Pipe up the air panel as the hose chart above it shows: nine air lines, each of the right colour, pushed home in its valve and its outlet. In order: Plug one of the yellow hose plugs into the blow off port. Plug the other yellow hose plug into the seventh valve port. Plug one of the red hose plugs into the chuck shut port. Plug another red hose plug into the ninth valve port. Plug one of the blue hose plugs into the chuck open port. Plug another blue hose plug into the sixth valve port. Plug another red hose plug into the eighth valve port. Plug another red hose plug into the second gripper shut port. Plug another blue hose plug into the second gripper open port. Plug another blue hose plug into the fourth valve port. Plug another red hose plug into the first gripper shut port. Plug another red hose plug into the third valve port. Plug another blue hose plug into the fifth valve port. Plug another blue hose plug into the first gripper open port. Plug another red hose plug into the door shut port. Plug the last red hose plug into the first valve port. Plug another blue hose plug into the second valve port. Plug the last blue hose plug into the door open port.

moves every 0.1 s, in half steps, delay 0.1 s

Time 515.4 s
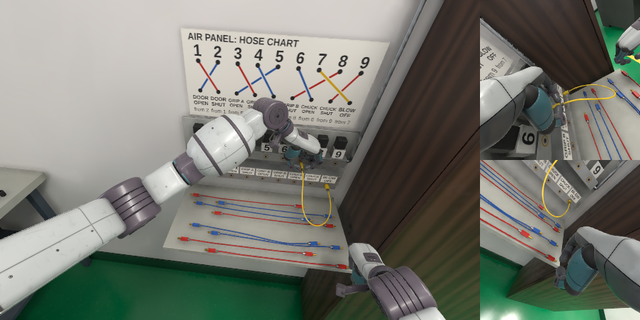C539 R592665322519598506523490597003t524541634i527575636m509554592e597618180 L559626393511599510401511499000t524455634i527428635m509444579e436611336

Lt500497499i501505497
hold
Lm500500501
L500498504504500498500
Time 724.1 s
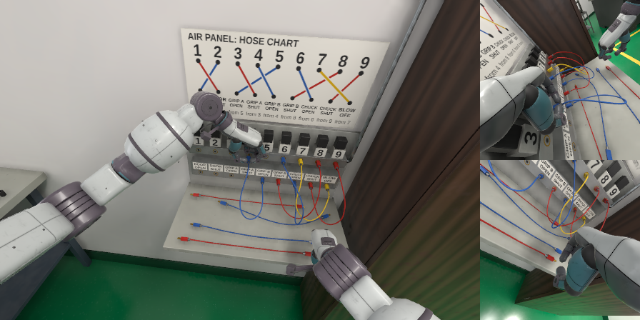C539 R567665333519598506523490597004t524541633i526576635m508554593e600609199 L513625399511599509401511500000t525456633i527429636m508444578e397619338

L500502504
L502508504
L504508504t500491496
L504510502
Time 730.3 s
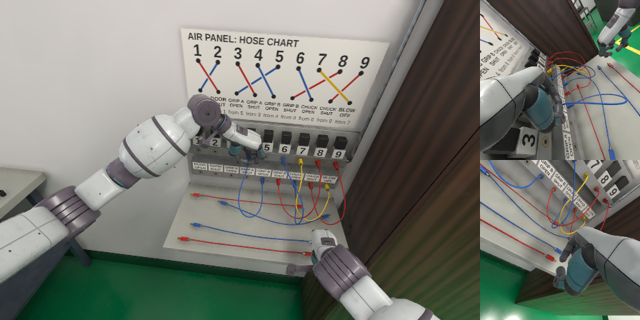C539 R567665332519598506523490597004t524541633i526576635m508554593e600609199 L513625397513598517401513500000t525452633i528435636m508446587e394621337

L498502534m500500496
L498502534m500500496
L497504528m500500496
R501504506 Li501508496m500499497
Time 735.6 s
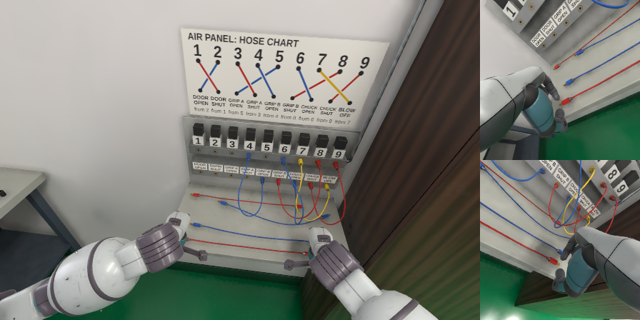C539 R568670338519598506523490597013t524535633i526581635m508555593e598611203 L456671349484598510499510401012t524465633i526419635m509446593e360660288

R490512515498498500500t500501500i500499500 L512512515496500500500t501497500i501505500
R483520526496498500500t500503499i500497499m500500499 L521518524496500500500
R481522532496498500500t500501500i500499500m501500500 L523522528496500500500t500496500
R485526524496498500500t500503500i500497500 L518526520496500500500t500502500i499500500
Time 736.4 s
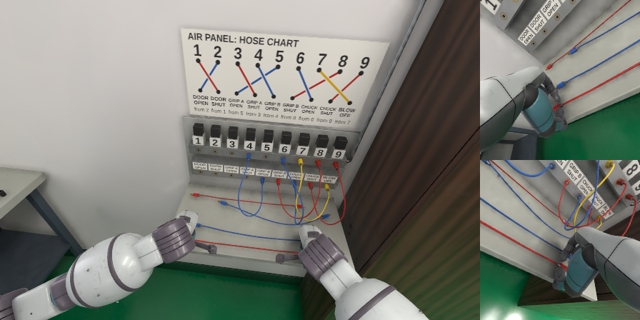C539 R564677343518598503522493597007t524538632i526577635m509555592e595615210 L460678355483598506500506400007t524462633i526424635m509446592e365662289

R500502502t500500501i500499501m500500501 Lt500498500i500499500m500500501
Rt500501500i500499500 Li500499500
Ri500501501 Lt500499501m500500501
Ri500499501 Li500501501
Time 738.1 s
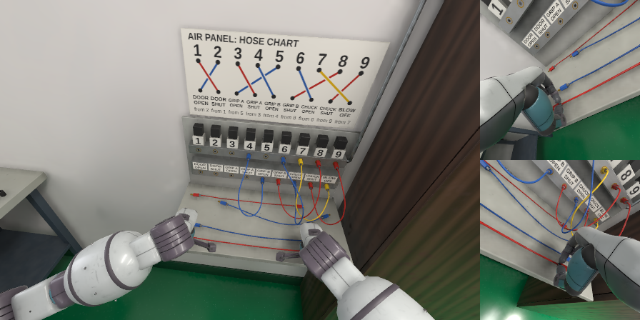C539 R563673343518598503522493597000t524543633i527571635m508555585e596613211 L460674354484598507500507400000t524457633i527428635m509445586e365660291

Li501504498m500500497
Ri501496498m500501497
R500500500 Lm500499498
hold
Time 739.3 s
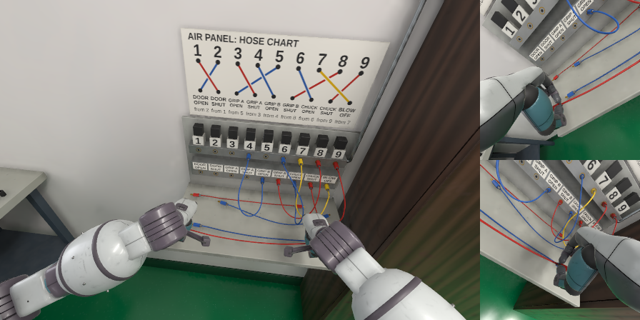C539 R563659343518598506509492599000t524543633i527571635m508556579e600605209 L461660354485598510486507401000t524457633i527428635m509444580e364657296

R480446500498460500500t501507497i502493496 L510456495500540496500t501494498i501506497m500500499
R465446512498460498500t501508497i502492496 L514464502503540494500t501493497i501507496e457472515
R448450522496462496500t501508496i502491495 L521478508505538489500i501508496e454474507
R435450529493462495500 L526486513506536483500t501492496
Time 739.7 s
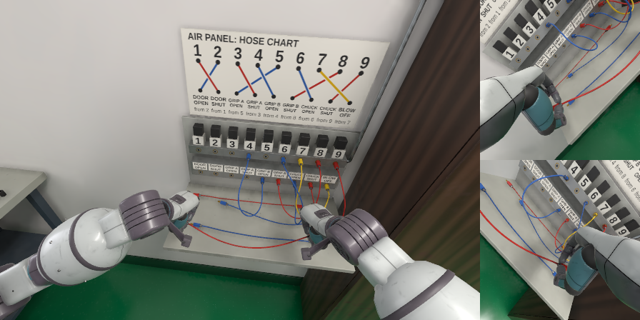C539 R559647343517598510481493598000t525544633i528571635m508556579e603597208 L463650353489598514460509409000t525456633i527428635m509444579e357651300

R427448534493462495500 L528492517508536481500i502509496
R426450536493464495500 L528496517510536481500t501491496
R426448536493464495500e482470574 L530498517510536479500
R425448534493464495500e478466577 L530496519508536479500
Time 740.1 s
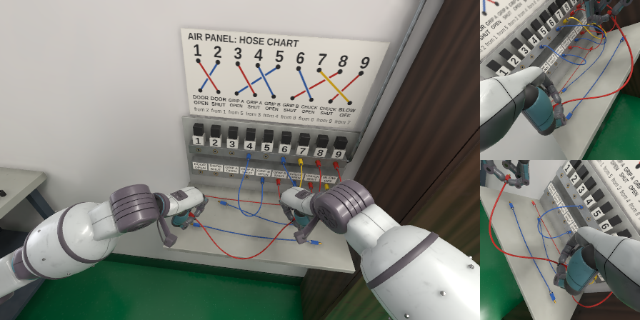C539 R545637350519598511455498590000t525544633i528571635m508556579e600592221 L469648356504598521439519423000t525456633i527429636m509444579e349647300

R426450536495464494500t501507497i501491496e474468575 L530496519508536481500
R426450536495464492500t501508496i501491495 L528496519510536479500
R426450536493464493500 L530498519510538479500
R425448534493464495500 L530498519508538479500
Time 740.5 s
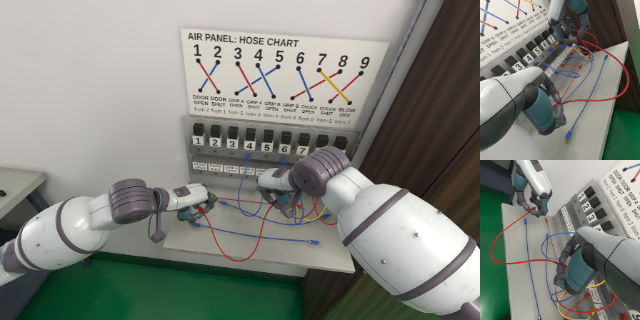C539 R530627357521597513434504575000t525544633i527571636m508556579e595586237 L476647360522595524425532442000t525456633i528429636m509444579e342642300

R425448534495464494500 L530496521508536481500
R427450534495464492500 L528498521508536481500
R428450536495464492500e448462578 L530498521508536481500
R428450536493464493500e442460577 L528498521508536479500
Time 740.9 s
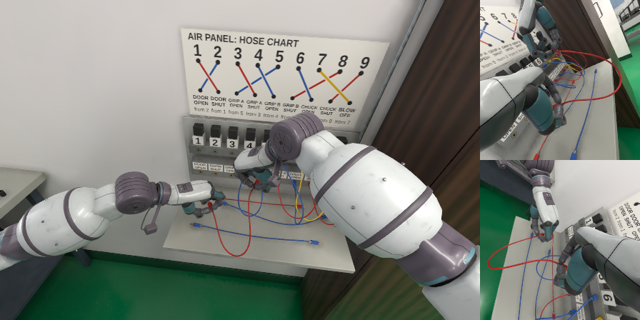C539 R514616364522597514417511555000t525544633i527571636m508556579e586580253 L484646363539590522417544465000t525456633i528429636m509444579e337635304

R428452536493464495500e440462575 L529498525508536479500
R431454536495466494500 L526498533508532481500
R446464536495474494500 L525498548506526485500
R466472538498482496500 L523498564503518490500
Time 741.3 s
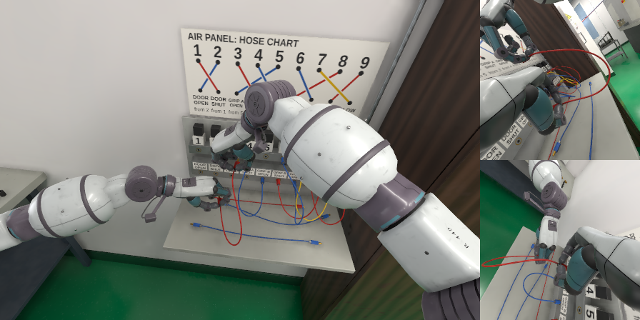C539 R499606372522596516406517531000t525544633i527571636m508556579e574572268 L490645368554583515418556489000t525456633i528429636m509444579e336626312

R486484540500490498500 L521498580501512494500
R498496540 L518502593
R504500536 L524504590
R503500528 L530512575498500500500
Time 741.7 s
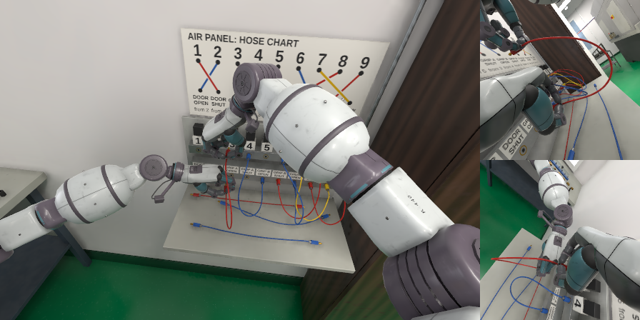C539 R495602380523596517404519523000t525544633i527571636m508556579e565569276 L495644383560579511420561498000t525456633i528429636m509444579e349631317

R502500516t500507498i501492496 L542520552
R501498506t500504499i501495497m500500499 L554524532498500502500e565506521
Rt500503499i501495498 L560528518496500502500e562504519
L562526513496502502500e562506515
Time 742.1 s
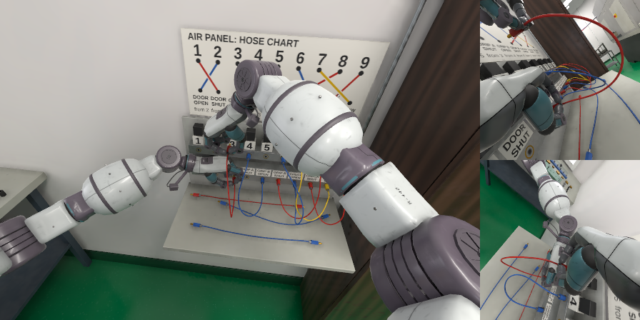C539 R495602384523596517404519523000t525544633i527571636m508556579e562569278 L503648395560579509420561498000t525456633i528429636m509444579e363633322

L551526510e553510510
R500502502 L537518508500500500500e537506508
L519508506t500493497
L506502501500500500500t500496498i500506496
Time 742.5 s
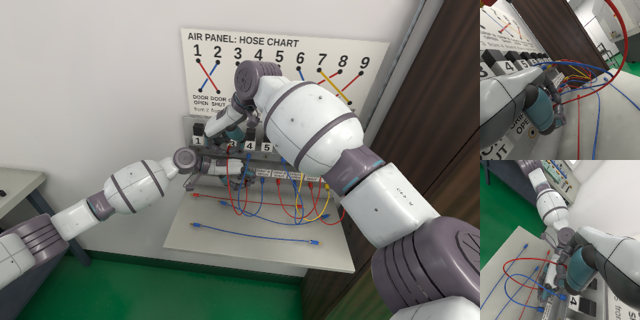C539 R496602384523596517404519523000t525544633i527571636m508556578e562569278 L514653397560580507420560497000t525456633i528429636m509444579e374635325

Lt500497499i500505497
hold
L500502500
hold
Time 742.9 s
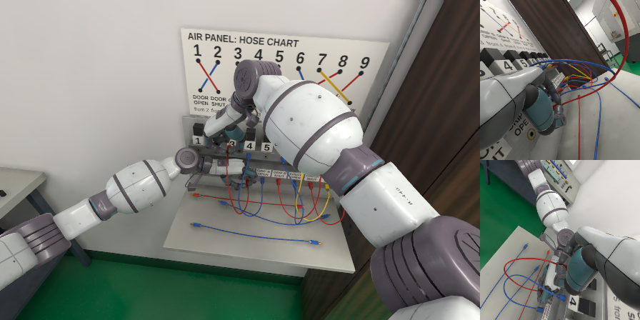C539 R495602384523596517404519523000t525544633i527571636m508556578e562569278 L515653397560580507420560497000t524456633i527429636m509444579e375634325

hold
L500500500
hold
L500502500
hold
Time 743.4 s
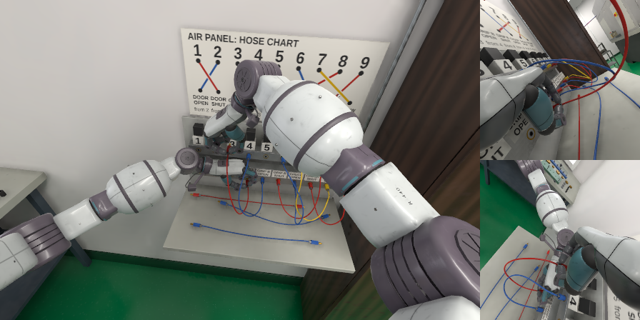C539 R495602384523596517404519523000t525544633i527571636m508556578e562569278 L515653397560580507420560497000t524456633i527429635m509444579e375635325

hold
hold
L498496504
L497494508
L497494508502498500500
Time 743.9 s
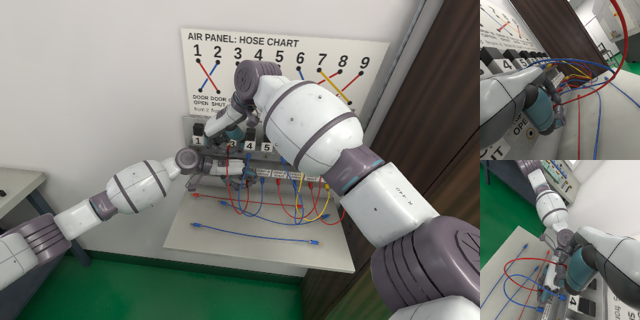C539 R495602384523596517404519523000t525544633i527571636m508556578e562569278 L515653398560580507420560497000t524456633i527429635m509444579e376635325

L499498506
L500500504500500500500
hold
L498498502
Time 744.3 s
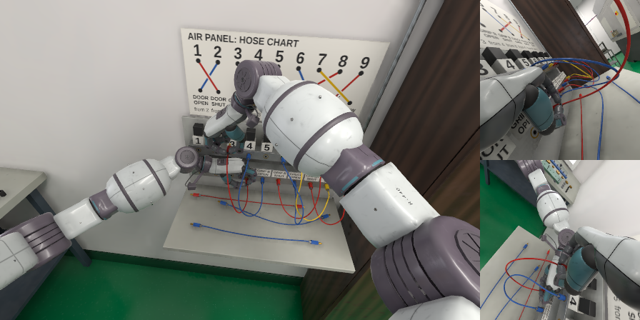C539 R495602384523596517404519523000t525544633i527571636m508556578e562569278 L514653399560580507420560497000t524456633i527429635m509444579e376634325

L496496502
L494494503
L494496503t500495498i501505497
L498498502t500494497i501506496
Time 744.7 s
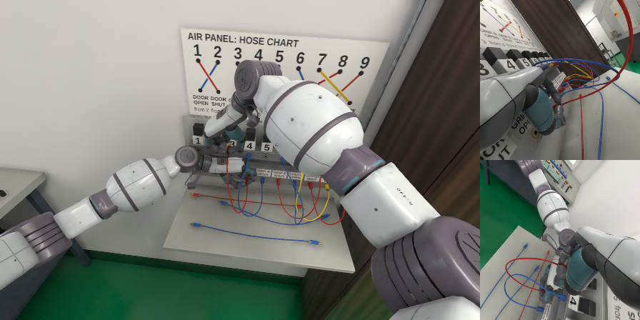C539 R495602384523596517404519523000t525544633i527571636m508556578e562569278 L514652399560580507420560497000t524456633i527429635m509444579e376634326

L502502502t501493497i502507496
L506504501t501492496i502508495
L506506501t501491496i502509495
L508506499t500494498i500506497
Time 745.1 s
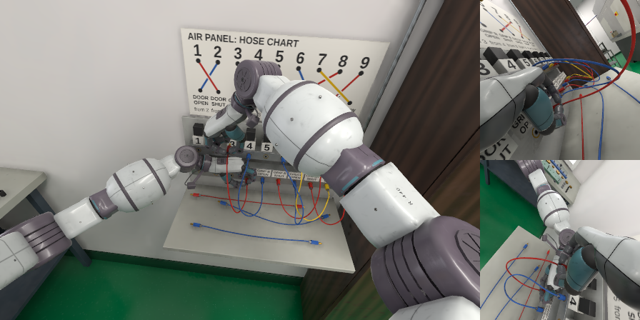C539 R495602384523596517404519523000t525544633i527571636m508556578e562569278 L514652400560580507420560497000t525456633i528429635m509444579e376634325

L506504499t500496499i500504498
L502502502
L496498502
L494496503
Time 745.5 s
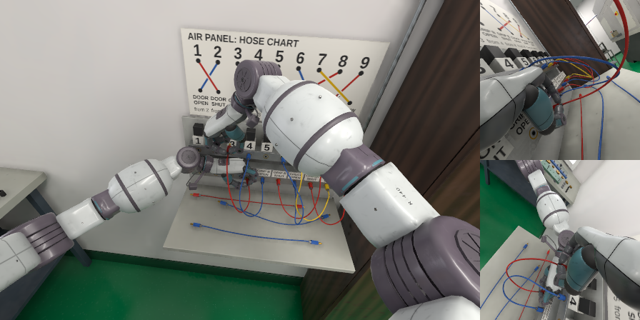C539 R495602384523596517404519523000t525544633i527571636m508556578e562569278 L515653399560580507420560497000t525456634i527429635m509444579e377635325

L494494505t500495498i501505497
Lt500494497i501506496
L496498504t500493497i501507496
Lt500492496i502508495
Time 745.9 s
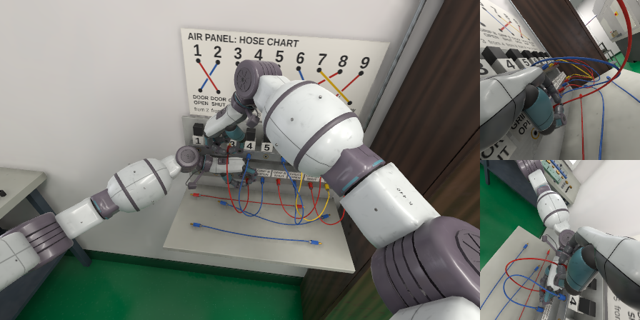C539 R495602384523596517404519523000t525544633i527571636m508556578e562569278 L515652400560580507420560497000t525456634i527429635m509444579e377634326

Lt500491496i502509495
Lt500489495i502511494
L500500504t501484492i503515491
L503500506i503516490
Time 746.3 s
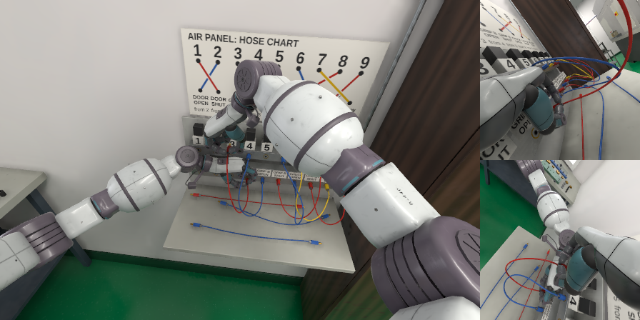C539 R495602384523596517404519523000t525544633i527571636m508556578e562569278 L514653400560580507420560497000t525456633i527429635m509444579e376634326

L503498508t501483491i502517490
L501498508502498500500
L493496511506494499500
L489492511512492499500
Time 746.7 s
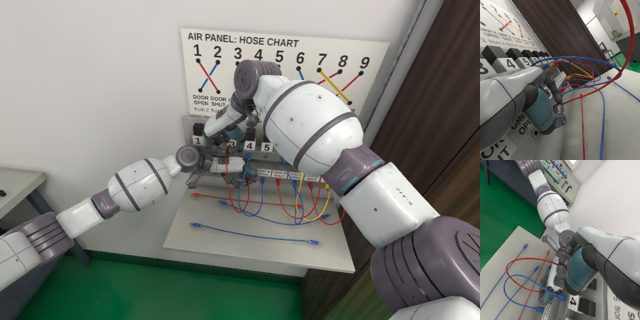C539 R495602384523596517404519523000t525544633i527571636m508556578e562569278 L515653400560580508420560497000t525456634i530430635m509444579e377634326

L487492513514490498500
L490492515514490498500
hold
L495494511
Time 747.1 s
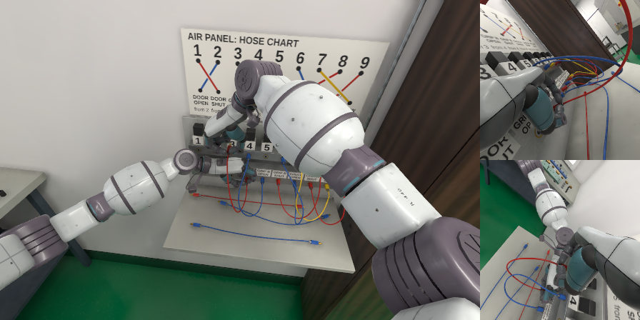C539 R495602384523596517404519523000t525544633i527571636m508556578e562569278 L514652401559579518421561497000t526456634i530430636m509444579e373635324

hold
hold
hold
Lt501483491
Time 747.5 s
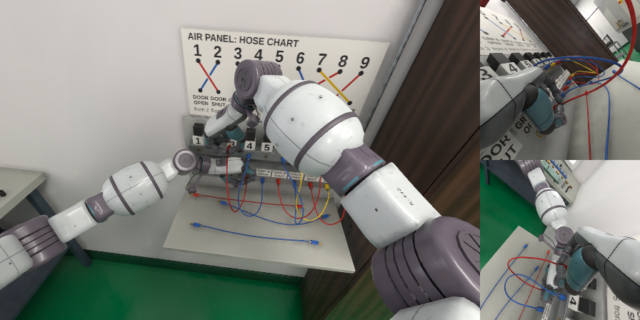C539 R495602384523596517404519523000t525544633i527571636m508556578e562569278 L513652402559578519421561498000t526456634i530430636m509444579e373635324

L497496506t501492496i500508495
L496498504t500501500i500501500
L498498502i500499500
L498500498t500501500
L499502490496502500500t500501500i500498500
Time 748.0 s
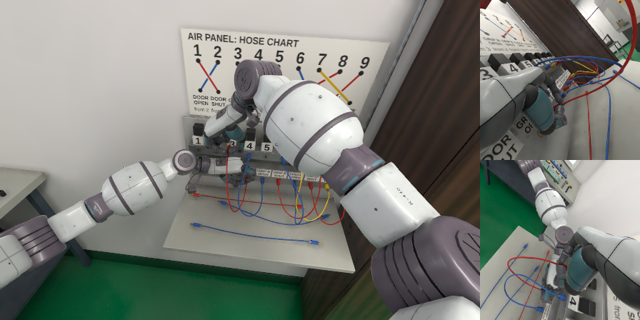C539 R495602384523596517404519523000t525544633i527571636m508556578e562569278 L513651402559578520421561498000t526457634i530429636m509444579e373635324

L500502482492504501500t500502500i500498500
L502500478492506501500t500504500i500496500
L502500480492506501500t500502500i499496500m500501505
L500500486494504501500t499501499i498497499m500502508
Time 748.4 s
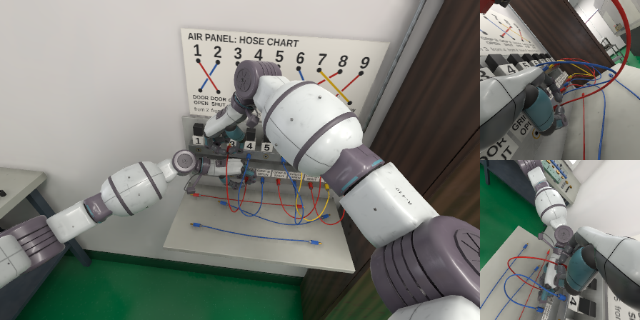C539 R495602384523596517404519523000t525544633i527571636m508556578e562569278 L513652398559579514420560497004t526459634i530426636m509445579e372635324

Li497499499m500502509
Lm500500508
Lm500499506
Lt499500500m500499504
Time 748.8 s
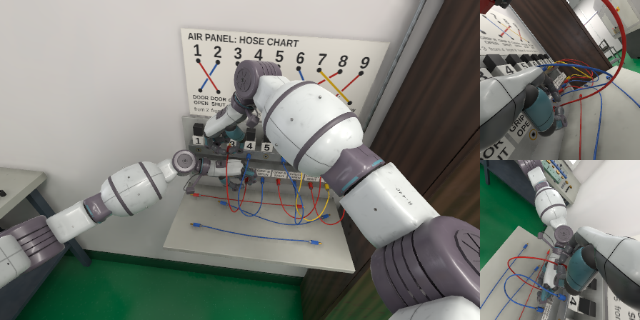C539 R495602384523596517404519523000t525544633i527571636m508556578e562569278 L513652397559580512420560497004t525460633i527424635m509446589e372635324

Li499500500
Lm500500501
L500498500m500500501
hold
Lt500499500
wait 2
Lt500497500i500503500
Lt500496500i501505500
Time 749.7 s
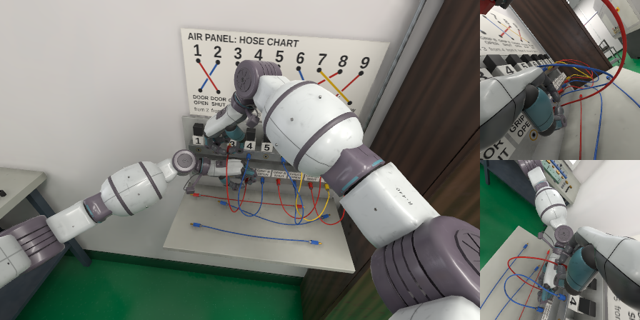C539 R495602384523596517404519523000t525544633i527571636m508556578e562569278 L513652397559580512420560497004t524459633i526424635m509446593e372635324

L500500500500502498500t500496500
Lt500497500i501505500
L502502502t500497500i500505500
Lt500497500i500505500
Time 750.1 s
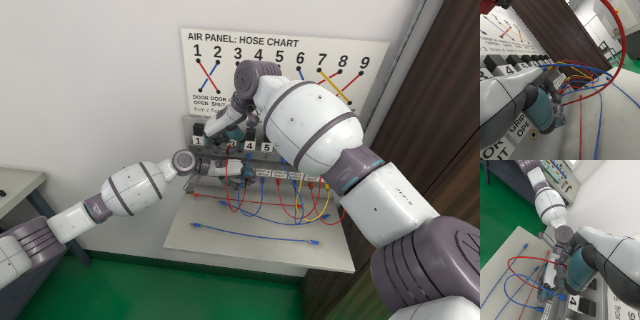C539 R495602384523596517404519523000t525544633i527571636m508556578e562569278 L513652397560579512421561498000t524455633i527430635m509446593e372635323

L501500508t500496500i501505500
L501500512i501505499
L502500518t499496500i501505499
L500500522t498499499i500502499
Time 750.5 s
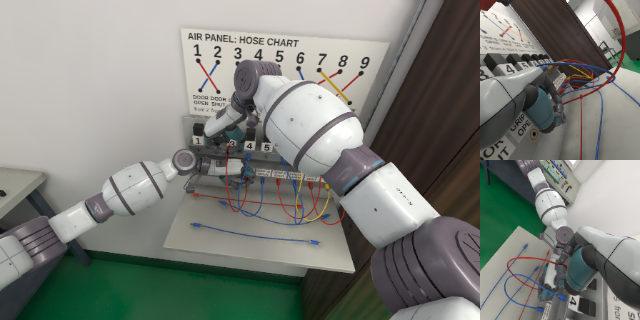C539 R495602384523596517404519523000t525544633i527571636m508556578e562569278 L513652397560579511421561498000t526452634i528434636m509446593e373636324

L499500530t498496497i500504497m500500497
L498502534t498496498i500504498m500500496
L496502535
Lm500500497
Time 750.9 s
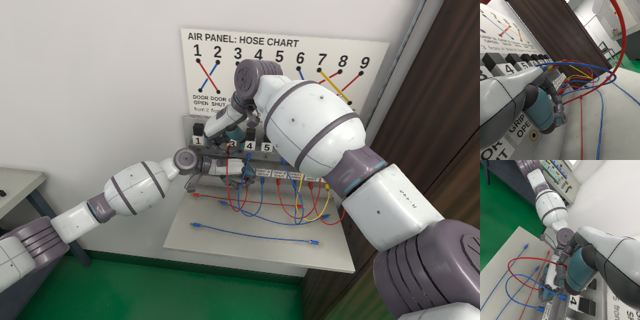C539 R495601382523596518404519523000t525544633i527571636m508556578e562569278 L514652398560579511421561498000t527454633i528436635m509446590e375636324

hold
L496502535
hold
hold
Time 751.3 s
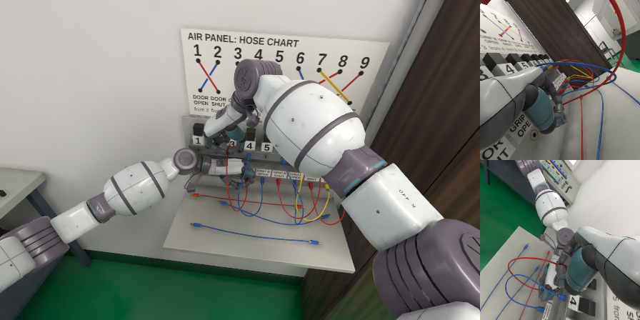C539 R495601383523596518404519523000t525544633i527571636m508556578e562569278 L514652398560579511421561498000t527454633i528436635m509446588e375636324

L494500535
L492498535
Le503486512
Lm500500499
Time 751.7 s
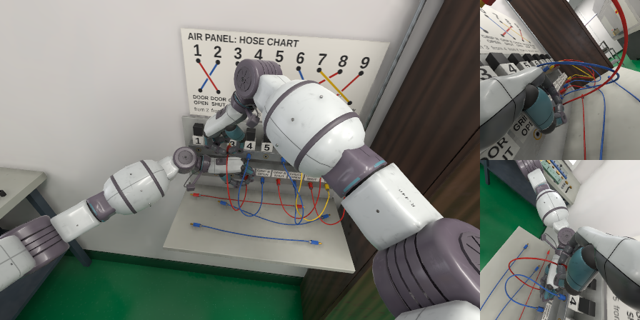C539 R495602383523596517404519523000t525544633i527571636m508556578e562568278 L513651399560579511421561498000t527454633i528436635m509446588e375635324

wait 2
Lm500500499
hold
Lt498497499i500499499m500500501
L496502523t498502500i499493500m500501504
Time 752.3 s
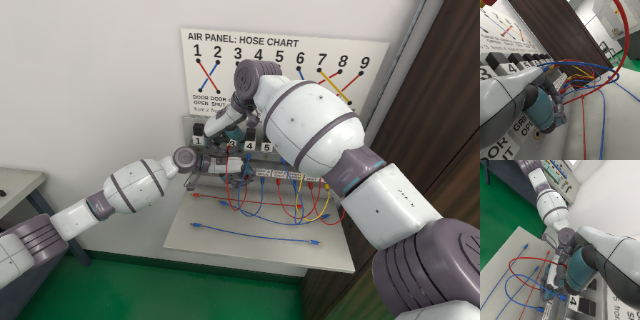C539 R495602383523596517404519523000t525544633i527571636m508556578e562569278 L513651399560579511421561498000t527453633i528436635m509445586e374634325

L496502517t498505500i499490500m500501505
L495498513500498500500t497506501i498489501m500501504
L495496507t497506501i498489502m500499503
L496492500
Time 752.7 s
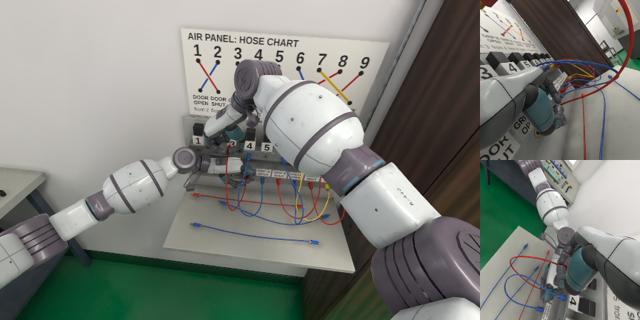C539 R495602384523596517404519523000t525544633i527571636m508556578e562568278 L513651400560579512421561498000t525458633i527427635m509447591e374634325

L494490487t500501500i500499500
L485480488t500499500i500502500
L468474487
L452474485
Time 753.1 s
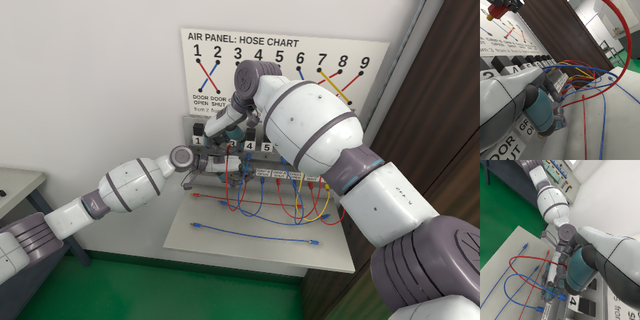C539 R495602384523596517404519523000t525544633i527571636m508556578e562569278 L510648398560579512420561497004t524459633i526424636m509446593e371633325

L435482477
L424488466
L418494453
L417496443500500500500e401482461
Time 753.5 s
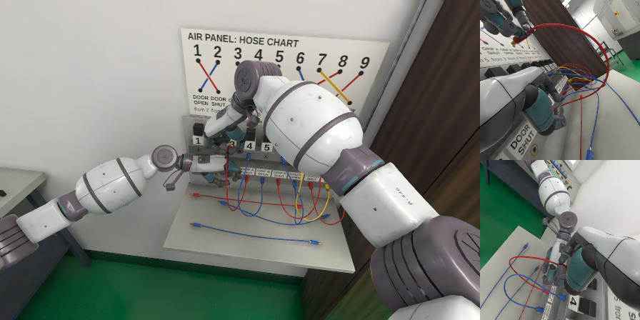C539 R495603384523596517404519523000t525544633i527571636m508556578e562569278 L497645393560579512420561497003t524458633i526425636m509446593e358632321

L424500434500498502500e399474459
L434502431502496504500e405466462
L459506434507492509500
L482510442510488515500
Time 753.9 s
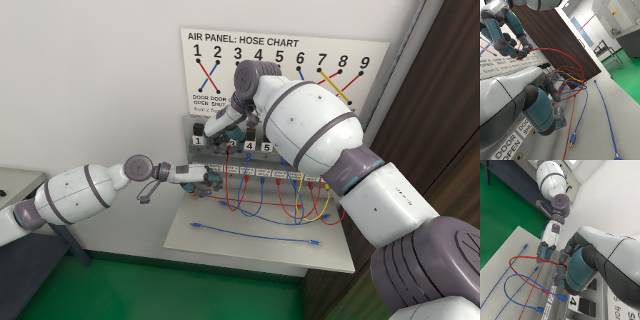C539 R495602384523596517404519523000t525544633i527571636m508556578e562569278 L482645380558580515419559496003t524458633i526425636m509446593e337626313

L503512449512486517500
L512512458512484517500e493504491
L518512462514484517500e519556472
L518512460516480520500e545600451
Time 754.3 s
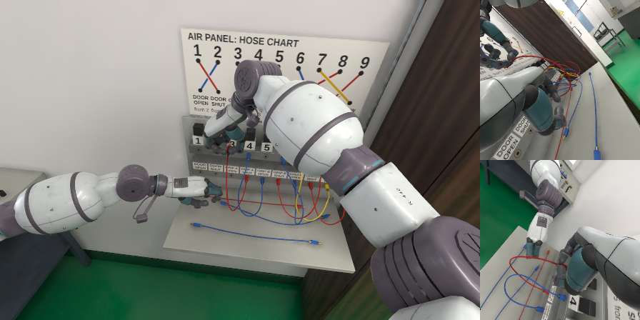C539 R495602384523596517404519523000t525544633i527571636m508556578e562569278 L482648370546585528414549491003t524458633i526425636m509446593e329620311

L519514456519476524500e558610445
L519516454519474526500e567602452
L521516453521474526500
L521518453521474526500
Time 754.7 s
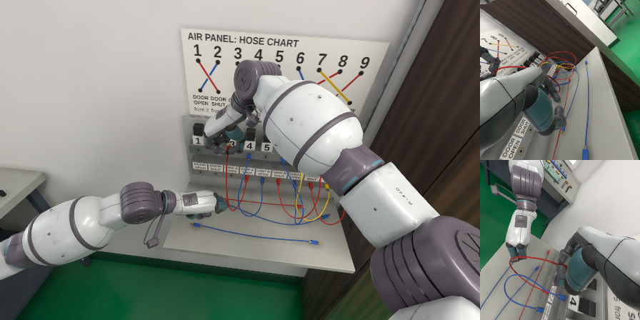C539 R495602384523596517404519523000t525544633i527571636m508556578e562569278 L484651362526586544409537483003t524458633i526425636m509446593e340640302

L521520453521474526500
L523520453519474526500
L523520451519474528500
L523518451519476528500
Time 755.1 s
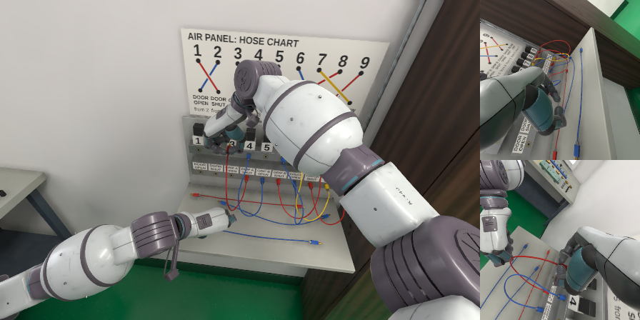C539 R495602384523596517404519523000t525544633i527571636m508556578e562569278 L488654353503581558408525470003t524458633i526425636m509446593e355654294

R500502502 L523520453521476528500
R499510506 L523520453521476528500
R496522515 L523522453519474526500
R493540527 L523522455517476526500
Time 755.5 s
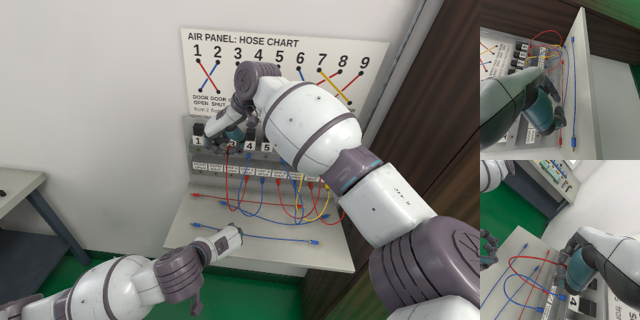C539 R495604385523596517404519523000t525544633i527571636m508556578e562569278 L491658344479571568411514457003t524458633i526425636m509446593e372664288

R492552535 L520522460517478524500
R496558541498500500500e468518520 L515516470512484519500
R500556540496500500500t500503499i501494496m500500501 L510510481507490513500
R506548538496502498500t500504499 L505504491
